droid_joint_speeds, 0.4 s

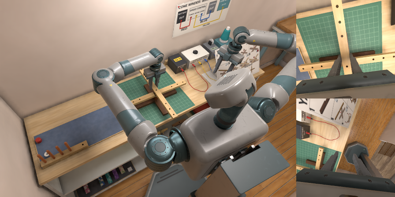R joints 135 73 -122 131 -67 86 -50, 407 -351 249, -3 14 -99, -97 -25 0, 60. L joints 90 15 -95 94 90 -85 82, 593 -8 101, 0 0 -100, 5 -100 0, 32. Torso joints 730. Base. Camera -155 410 1101, 54 -27 -80, -42 -90 3

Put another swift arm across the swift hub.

[0.00, 0.00, 0.00, 0.00, 0.00, 0.00, 0.00, 0.53, -0.01, -0.01, -0.01, -0.01, -0.01, 0.01, 0.00, 1.00, 0.000, 0.000, 0.000, 0.000]
